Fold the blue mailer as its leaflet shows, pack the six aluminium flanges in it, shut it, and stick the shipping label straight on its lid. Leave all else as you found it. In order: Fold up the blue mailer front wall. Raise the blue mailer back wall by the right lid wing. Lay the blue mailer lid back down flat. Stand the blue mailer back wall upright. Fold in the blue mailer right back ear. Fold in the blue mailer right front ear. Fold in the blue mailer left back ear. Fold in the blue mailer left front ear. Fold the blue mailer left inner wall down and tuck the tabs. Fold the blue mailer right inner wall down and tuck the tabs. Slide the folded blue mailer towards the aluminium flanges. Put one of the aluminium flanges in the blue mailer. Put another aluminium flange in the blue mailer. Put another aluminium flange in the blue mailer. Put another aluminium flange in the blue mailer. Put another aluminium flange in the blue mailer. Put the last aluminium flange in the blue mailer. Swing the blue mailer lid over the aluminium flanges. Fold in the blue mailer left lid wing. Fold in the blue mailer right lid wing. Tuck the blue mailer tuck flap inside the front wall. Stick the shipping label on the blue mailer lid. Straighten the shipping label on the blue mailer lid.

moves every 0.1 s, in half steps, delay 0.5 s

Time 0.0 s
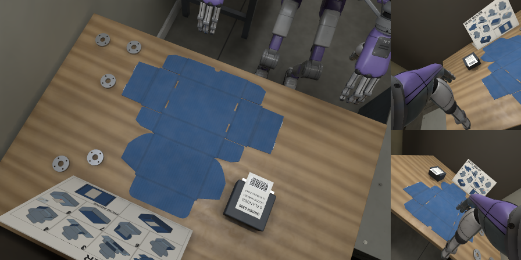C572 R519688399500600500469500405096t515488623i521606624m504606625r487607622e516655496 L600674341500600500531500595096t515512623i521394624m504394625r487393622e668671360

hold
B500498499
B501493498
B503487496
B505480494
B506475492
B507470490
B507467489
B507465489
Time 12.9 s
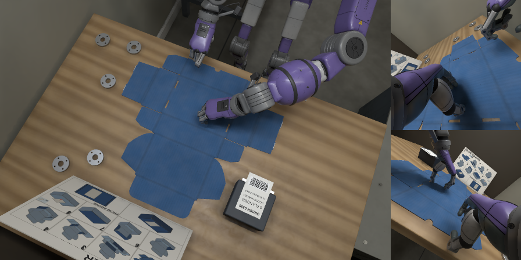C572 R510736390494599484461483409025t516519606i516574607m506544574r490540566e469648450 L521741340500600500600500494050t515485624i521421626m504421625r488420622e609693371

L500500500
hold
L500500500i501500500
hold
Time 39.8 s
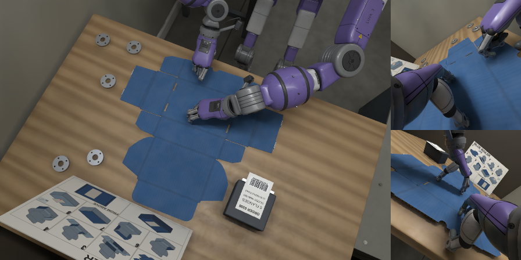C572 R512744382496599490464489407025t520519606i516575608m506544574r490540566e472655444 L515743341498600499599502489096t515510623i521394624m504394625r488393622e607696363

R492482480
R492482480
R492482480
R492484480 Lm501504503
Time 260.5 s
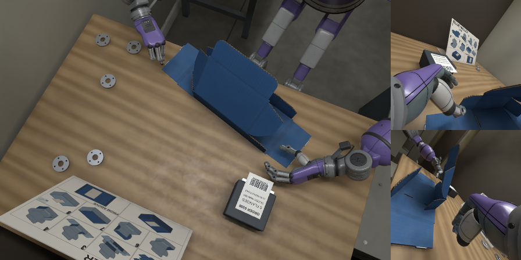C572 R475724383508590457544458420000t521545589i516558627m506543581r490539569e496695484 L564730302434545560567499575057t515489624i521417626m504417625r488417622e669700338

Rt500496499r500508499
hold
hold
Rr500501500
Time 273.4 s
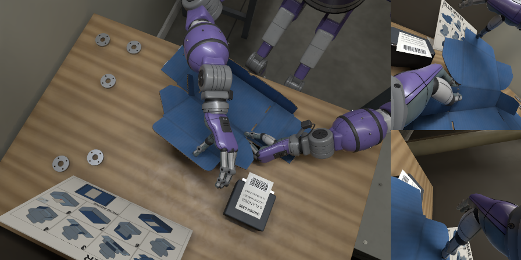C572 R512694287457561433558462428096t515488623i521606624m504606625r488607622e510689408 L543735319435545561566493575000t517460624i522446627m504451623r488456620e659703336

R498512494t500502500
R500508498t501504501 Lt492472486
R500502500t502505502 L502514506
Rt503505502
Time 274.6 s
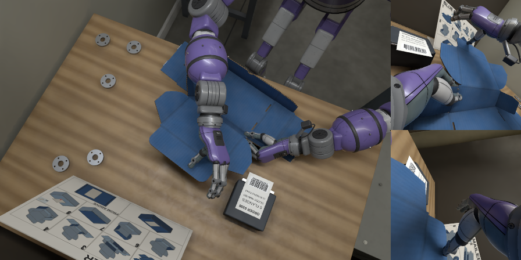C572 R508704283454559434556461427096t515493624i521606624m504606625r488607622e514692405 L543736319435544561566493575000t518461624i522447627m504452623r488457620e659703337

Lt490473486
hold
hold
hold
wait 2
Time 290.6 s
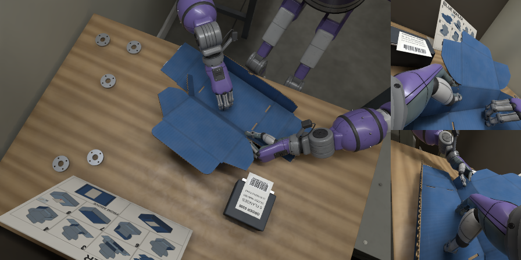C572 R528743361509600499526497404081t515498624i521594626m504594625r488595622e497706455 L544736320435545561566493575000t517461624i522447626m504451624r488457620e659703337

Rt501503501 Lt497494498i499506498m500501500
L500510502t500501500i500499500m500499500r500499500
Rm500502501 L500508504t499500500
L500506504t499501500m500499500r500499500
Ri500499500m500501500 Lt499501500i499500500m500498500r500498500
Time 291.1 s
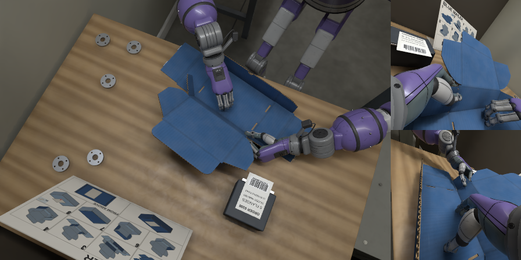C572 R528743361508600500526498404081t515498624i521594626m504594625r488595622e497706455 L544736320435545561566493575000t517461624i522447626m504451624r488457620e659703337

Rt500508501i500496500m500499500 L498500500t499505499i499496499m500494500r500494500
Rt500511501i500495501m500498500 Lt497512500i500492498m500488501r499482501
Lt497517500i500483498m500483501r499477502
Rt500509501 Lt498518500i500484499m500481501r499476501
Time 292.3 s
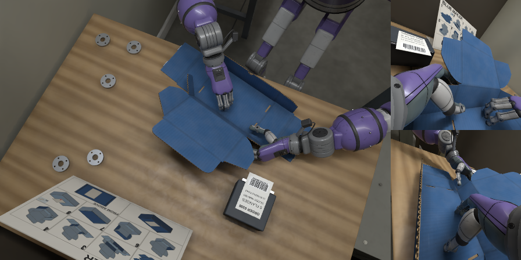C572 R528743361508600500526498404078t515498625i521589627m504594625r488595622e497706455 L544736320435545561566493575049t515486624i521421625m504423625r487424622e659703337

L534496476
L554490462
R500522502 L564486454
L564488450
L552492456
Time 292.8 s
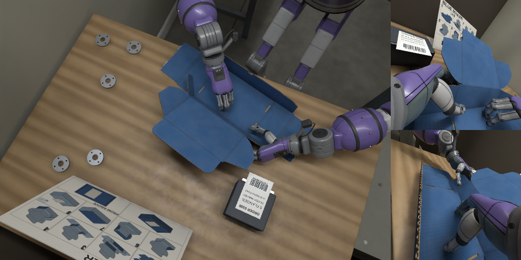C572 R528743361508600500526498404078t515498625i521589627m504594625r488595622e497706455 L544736320435545561566493575050t515486624i521421625m504421625r487421622e659703337

L538494466
L528496476
L514496486
hold
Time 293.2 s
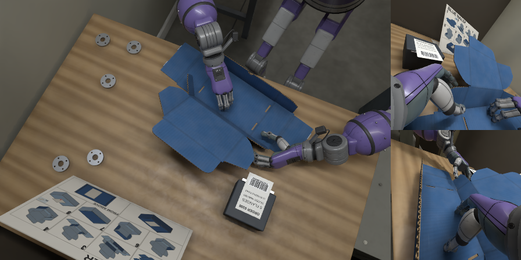C572 R528743361508600500526498404078t515498625i521589627m504594625r488595622e497706455 L554734313435546561566493575050t515486624i521421625m504421625r487421622e666702338

hold
hold
hold
R500512502 L502496500496504498500t500501500m500499500r500499500
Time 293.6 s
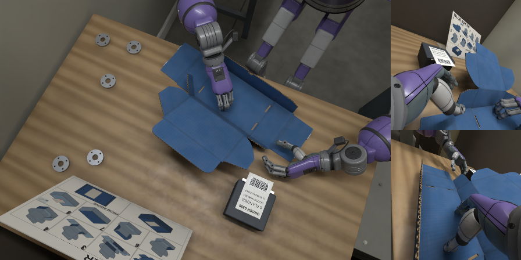C572 R528743361508600500526498404078t515498625i521589627m504594625r488595622e497706455 L564732306435545561566493575050t515486624i521421625m504421625r487421622e670701339

R500502502 L508486498492510496500t500502500i500498500m500498500r500498500
R500486502 L514476498488518494500e500476488
R502468500 L516472500484522492500t500502500i500497500m500498500r500498500
R500458500498500498500t500493499i500505499m500502500 L516468504482524492500
R498460500500502496500 L516468508482526492500t500502500i500498500m500498500r500498500
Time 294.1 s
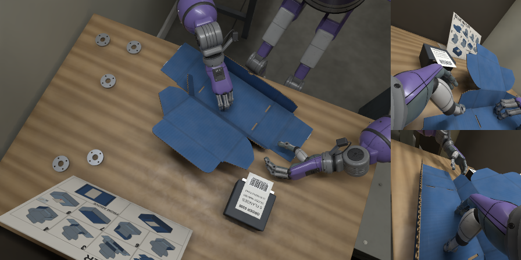C572 R528743361508600500526498404078t515499625i521589627m504594625r488595622e497706455 L564732306436546561566493575050t515486624i521421625m504421625r487420622e670701339

R500510500500500500500 L496508498504494502500
hold
hold
hold
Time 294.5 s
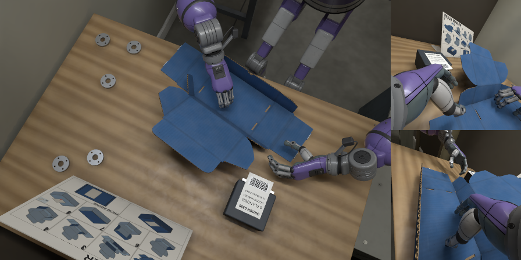C572 R528738361509600500527497404068t515508626i521589627m504592626r488595622e497705455 L568727306446555564575497566054t515488624i521418625m504419625r487418622e670697337

hold
R502492500 L504494502498504498500
R502480500 L508486504494510496500m500499500r500499500
R500468500 L510478508488516494500
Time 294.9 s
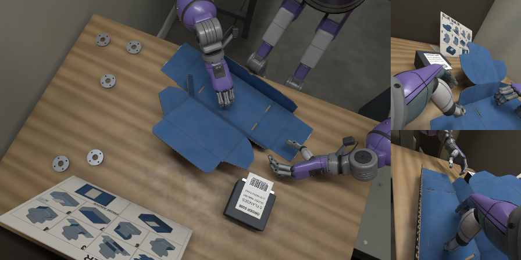C572 R528739361509600500527497404079t515500625i521594626m504594626r488595622e497705455 L567727305446555564575497566057t515489624i521417625m504417625r487417622e670696337

R500460500 L512472512484522494500t500501500i500499500
R500460502 L512470516482524492500
R498464504502502498500 L508474518484524492500t500502500i500498500m500498500r500498500
R492466508502504494500 L506476520482524492500
R486468512502506492500 L504478522482524494500t500503500i500498500m500498500r500498500
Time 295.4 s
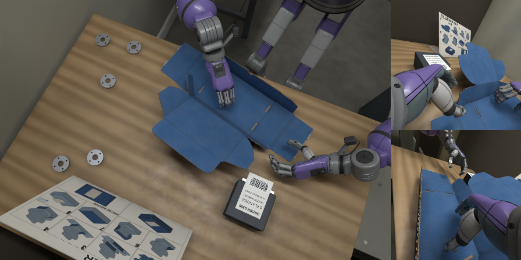C572 R529736361509600500526497404080t515500625i521594626m504594626r488595622e496704454 L568726306449557564577497564057t515489624i521417625m504417625r487417622e670695336

R482466520504508492500 L502480524482524496500t500503500i500498500m500498500r500498500
R478466526504508492500 L498484526482524496500i500498500m500498500
R474468530504508492500 L496484528482524496500t500503500i500497500m500497500r500497500
R470472534502508492500 L494484532482524498500
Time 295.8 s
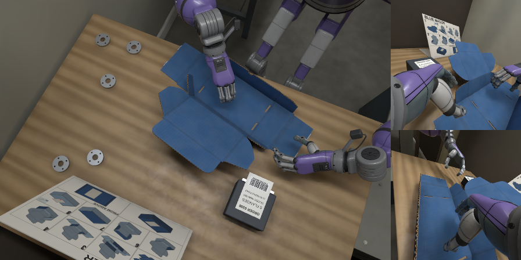C572 R528727362510599500526498403080t515500625i521594626m504594626r488595622e494700453 L571720310465568564588500548060t515490624i521416625m504416625r487415622e669691334

R468476532502508492500 L492484534482524498500t500504500i500496500m500496500r500496500e490486492
R466480530504506492500 L490486538482524496500t500502500i500498500m500498500
R464484526504506490500 L486486540480524496500t500504500i500496500m500496500r500496500
R464490522504508490500 L484490542482524498500t500502500i500498500
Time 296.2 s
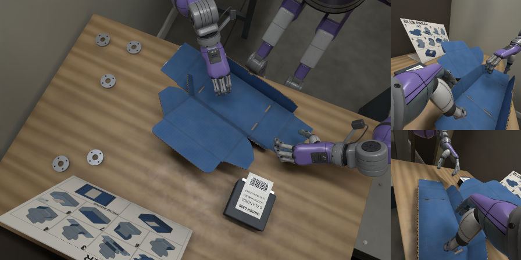C572 R525721366515599501521498402080t515500625i521594626m504594626r488595622e493697457 L572716314476577560594502534065t515493624i521414625m504414625r487413622e668689333

R464496516502508490500 L484490542482524498500t500504500i500496500m500496500r501496500
R466500512500508490500 L484490542482524498500i500498500r501498500
R466502510500510490500 L482490546480524498500t500504500i500496500m500497500r500497500
R468502510500510490500 L480494546482522496500i500498500
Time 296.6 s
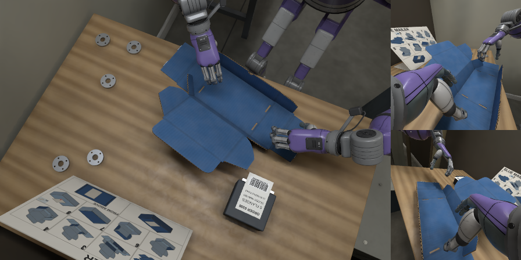C572 R518715373521598502515499401080t515500625i521594626m504594626r488595622e491693464 L571713321488585552599504517072t515496624i521410625m504410625r487409622e666686331

R466500508500508488500 L474498552484522498500t500504500i500496500m500496500r500496500
R464500508500508488500 L466504558486522502500t500502500i500498500
R462498506500510488500 L451512568488522504500t500504500i500495500m500495500r500495500e450504494
R462500504500510488500 L439518578488522504500t500502500i500498500m500498500r500498500
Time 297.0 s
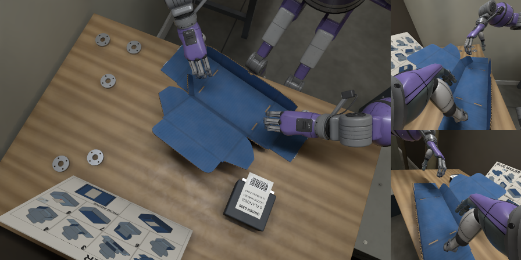C572 R511714376529596502509499400080t515500625i521594626m504594626r488595622e491691470 L568711330498591540600503498079t515500624i521406625m504406625r488405622e661685330

R464502502500508488500 L433528581488522504500t500505499i500495499m500495500r500495500
R464500502500508488500 L433536577488522504500t500502500i500498500m500497500r500498500
R464500500500510488500 L448540564490520504500t500505499i500495499m500494500r500495500
R462500500500510488500 L464544552490520504500r500496500
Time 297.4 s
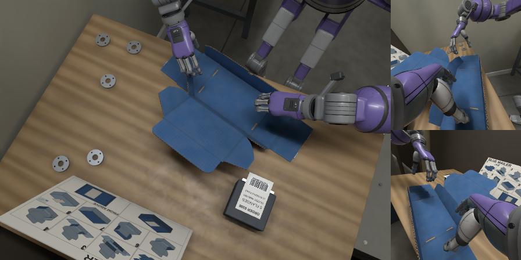C572 R504714378537593500503499400080t515500625i521594626m504594626r488595622e491690473 L562711340505596528598501481088t515505624i521402625m504402625r488402622e654685328

R462502498500510490500 L484552532492512504500
R462502498500508490500e498496492 L498562516
R468500496500508490500 L504570508500502500500
R472500496500506492500 L504568504
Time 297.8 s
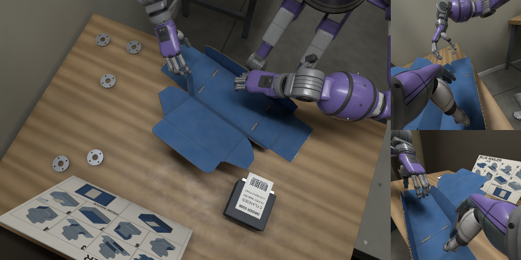C572 R496714379545589497496499400080t515500625i521594626m504594626r488595622e491690474 L549717356506598518594500466096t515509624i521397625m504397625r488397622e639688328

R478502496500506494500 L504558502
R484500496500504496500 L504540500
R492500498 L504524498
hold
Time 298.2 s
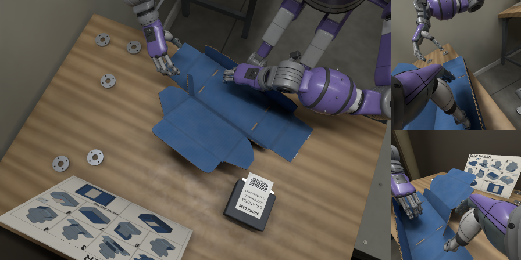C572 R488714378553584494488500401080t515500625i521594626m504594626r488595622e491690471 L544730364506599512590500457096t515512623i521394624m504394625r487393622e634696331

hold
hold
hold
hold
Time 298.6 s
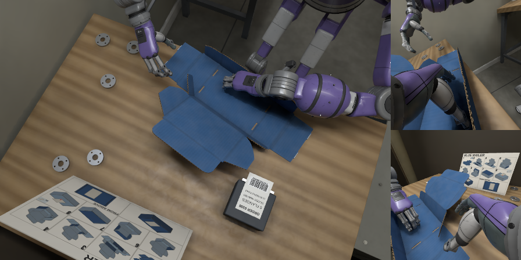C572 R484714377557582492485501401080t515500625i521594626m504594626r488595622e491691470 L545741364506599513590500456096t515512623i521394624m504394625r487393622e635700333

L500498502
hold
hold
hold
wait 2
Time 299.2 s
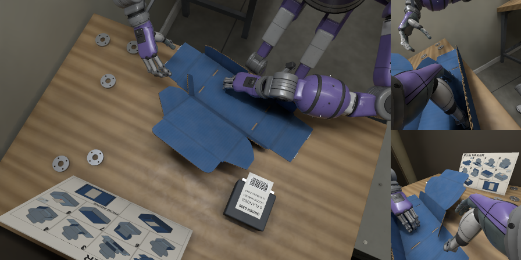C572 R484714377556582492485501401080t515500625i521594626m504594626r488595622e491691470 L545741364506599513590500456096t515512623i521394624m504394625r487393622e636700333

hold
B499499501
B498499502
B498499502
B498499501
B498498501
B497498502
B497498503
B497498503
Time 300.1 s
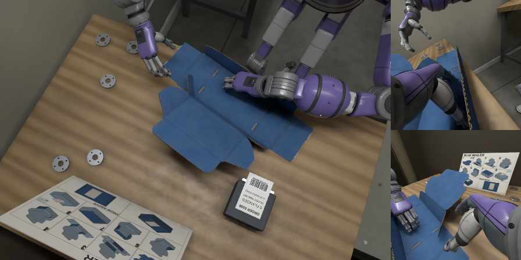C572 R484714377556582492485501401080t515500625i521594626m504594626r488595622e491691470 L546741365506599513590500456096t515512623i521394624m504394625r487393622e636700334

B497498503
B496498503
B496498503
B496497503
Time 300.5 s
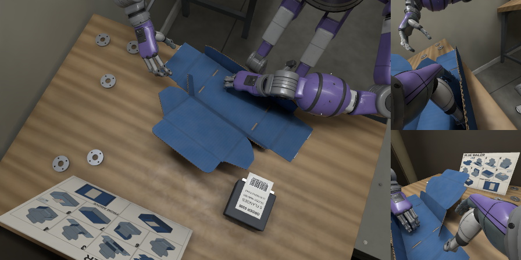C572 R484714378556582492486501401080t515500625i521594626m504594626r488595622e491691470 L546741366506599513590500457096t515512623i521394624m504394625r487393622e636700335

B495497503
B495497504
B495497504
Lt501501500 B496497504
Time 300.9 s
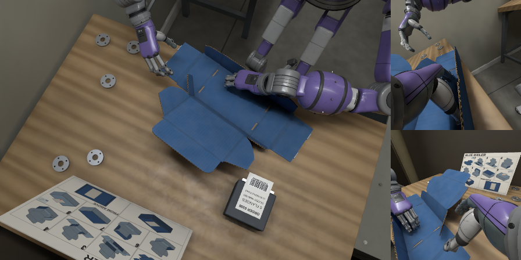C572 R485714378557582493486501401080t515500625i521594626m504594626r488595622e491691471 L547741367506599513591500458096t515512623i521394624m504394625r487393622e638700337

B496497503
Lt501500500 B496497503
B495497504
B495497504
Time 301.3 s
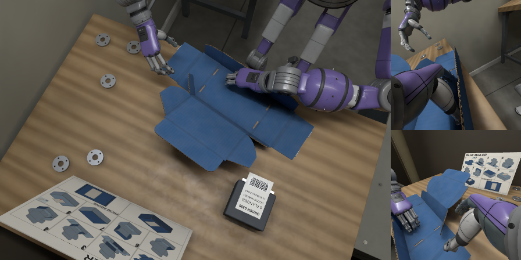C572 R486714379557582493488501401080t515500625i521594626m504594626r488595622e490691472 L548741368506599513591500459096t514512623i521394624m504394625r487393622e639700340

B495498504
B496498503
B496497503
B496497503
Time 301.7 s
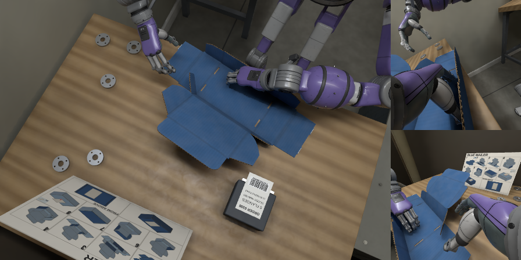C572 R486714380557582494488501401080t515500625i521594626m504594626r488595622e490691473 L549741370506599513591500459096t515513623i521394624m504394625r487393622e640700342

B495497504
Lt501501500 B496498504
B496498503
B497498502
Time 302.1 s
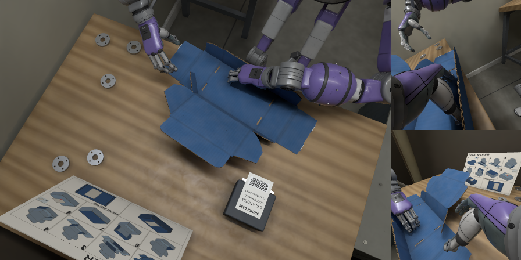C572 R488714381557582495490501401080t515500625i521594626m504594626r488595622e490691474 L550741371506599513592500461096t515511623i521394624m504394625r487393622e641700345

B497498502
B497498503
B497498503
B498498502
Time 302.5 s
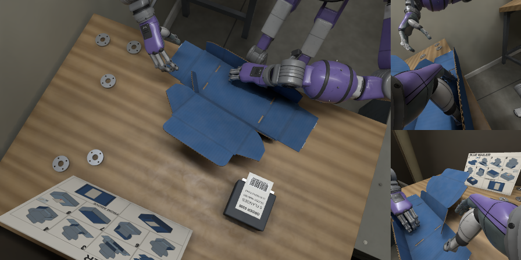C572 R488714382557582495491501400080t515500625i521594626m504594626r488595622e490691475 L551741373506599513592500462096t515512623i521394624m504394625r487393622e643700347

B498499501
hold
B498499501
hold
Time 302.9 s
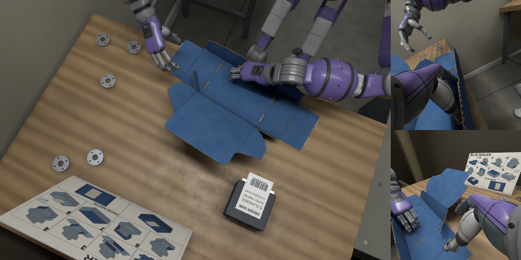C572 R489714383557582496491501400080t515500625i521594626m504594626r488595622e490691475 L551741374505599513593500462096t515512623i521394624m504394625r487393622e643700349

hold
Lt500499500
B499499501
B497498503
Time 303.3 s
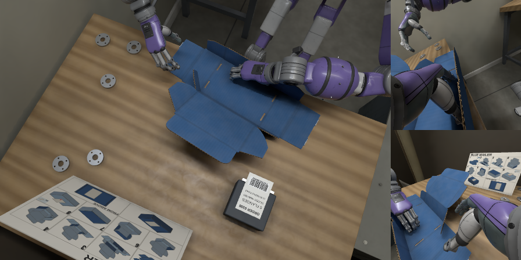C572 R489714383557582496492501400080t515500625i521594626m504594626r488595622e490691476 L552741375505599513593500463096t515513623i521394624m504394625r487393622e644700350

B495497504
B493496505
Lt501501500 B493495506
B493495506
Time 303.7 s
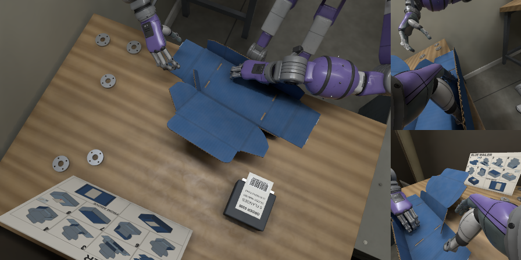C572 R489714383557582496492501400080t515500625i521594626m504594626r488595622e490691476 L552741375505599513593500463096t515513623i521394624m504394625r487393622e644700351

B493496506
B494497505
B496498503
hold
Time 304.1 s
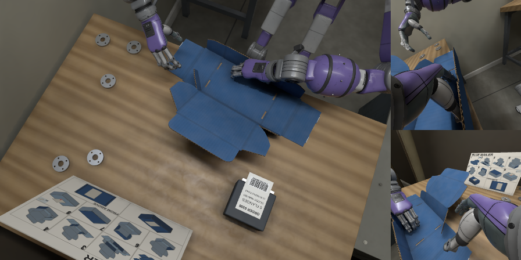C572 R490714384557582497493501400080t515500625i521594626m504594626r488595622e490691477 L553741377505599513593500464096t515511623i521394624m504394625r487393622e645700353

hold
hold
hold
hold
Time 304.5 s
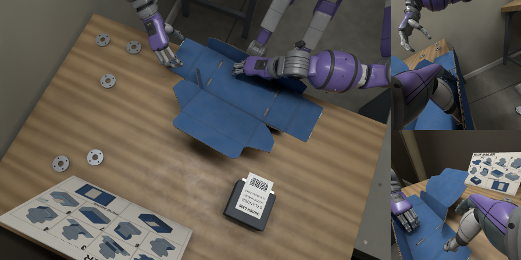C572 R491714386557582497495501400080t515500625i521594626m504594626r488595622e489691478 L554741379505599513594500465096t515512623i521394624m504394625r487393622e647700357

L506500494
L512500486
L518500482
L524502480
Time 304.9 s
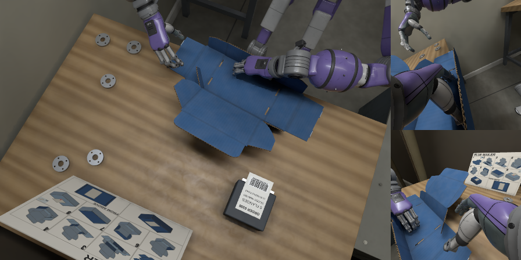C572 R492714386557582498495501400080t515500625i521594626m504594626r488595622e489691478 L554741379505599513594500466096t515512623i521394624m504394625r487393622e647700357

L530502480
L532500484
L524500494
L514500504
